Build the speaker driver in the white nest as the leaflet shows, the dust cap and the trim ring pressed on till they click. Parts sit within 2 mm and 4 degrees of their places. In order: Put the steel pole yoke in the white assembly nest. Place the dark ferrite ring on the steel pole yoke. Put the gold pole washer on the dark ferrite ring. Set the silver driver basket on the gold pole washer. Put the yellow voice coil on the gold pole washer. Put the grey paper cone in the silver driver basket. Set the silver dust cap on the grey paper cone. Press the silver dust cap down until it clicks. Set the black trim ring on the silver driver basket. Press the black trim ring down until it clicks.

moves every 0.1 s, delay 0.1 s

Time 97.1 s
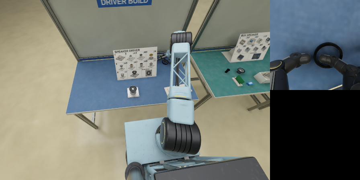C559 R600728482500600499412500547017t500478658i530624657m500519660r470625657e568599389

hold
Rt500503500m500498500
Rt500506500m500495500
hold
Rm500495500
Rt500503500m500495500
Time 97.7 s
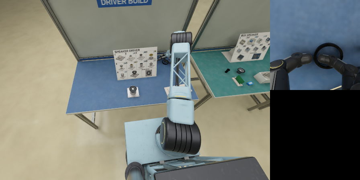C559 R600729482500600500412500547010t500482658i530624657m500516660r470625657e568599389

Rt500503500m500495500
Rt500503500m500495500
Rt500504500m500495500
Rt500504500
Rt500499500m500499500
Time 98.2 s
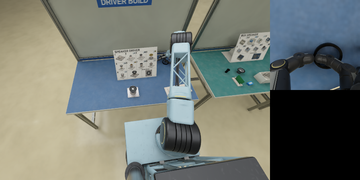C559 R600729482500600500412500547000t500487658i530624657m500509660r470625657e568599389

Rt500501498i500499501m500496497r500498502
Rt500502497i500496503m500495496r500493506
Rt500502498i500495505
R500499500t500504498i500493506m500494497r500492506
R500493499t500503499i500492506m500496498r500492506
R500485496t500502499i500492506m500497499r500492506
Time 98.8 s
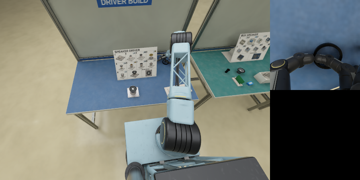C559 R600729482500600500412500547000t500486658i530620661m500509660r470618663e568599389

R500480485i500492505r500492505
R500478474r500496503
R500478462r500499501e493452485
R501478456e493450482
R500480450500499500500t500502499i500499501m500496498r500499500
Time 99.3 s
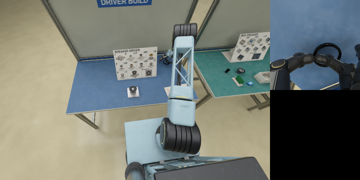C559 R600720473500600500412500547000t500486658i530609668m500509660r470609669e567583384

R500481448t500503499i500497502m500495497
R498482446499500500500t500502499i500497503m500496498r500497501
R497481446t500503499i500496503r500496502
R493482446i500495503m500495497r500495503
R489483447t500503498i500495503m500494496r500494504e492462474
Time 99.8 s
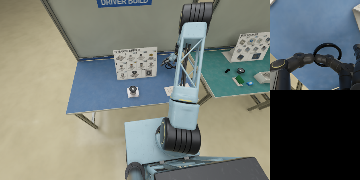C559 R600710446500600501412499547000t500486658i530607670m500509660r470607670e566558372

R480485450t500504498i500494503m500493496r500493504e486466476
R472488454i500493503r500493504
R465491458r500494503
R460494462i500495502r500496502
R455497467i500498501
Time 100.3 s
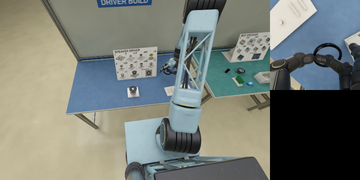C559 R589703421500600501412499547000t500486658i530597675m500509660r470598675e560540359

R453499471t500502499i500502500m500496498r500502499
R452501473i500506498r500505497
R452502473i500509496r500509495e471490489
R450502472i500508495r500509495e469491489
R449502472i500507496r500508496
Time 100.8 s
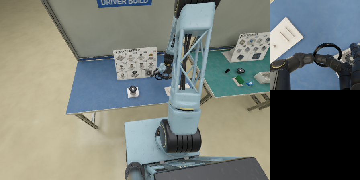C559 R565703406500600500412500547000t500486658i530601674m500509660r470600674e547532352

R448502474i500504497r500504498
R449501477t500503498i500500499m500495497r500501500
R449501478i500496502r500496502
R449501476i500494503m500494496r500494503
R448499477t500504498i500494503m500493496r500494503
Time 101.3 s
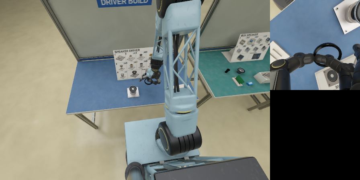C559 R539704392500600500412500547000t500486658i530606670m500509660r470607670e531529345

R448498479i500493504r500493503e465496483
R450500479i500494503r500493503
R453503480i500495503
R462505484
R472507487
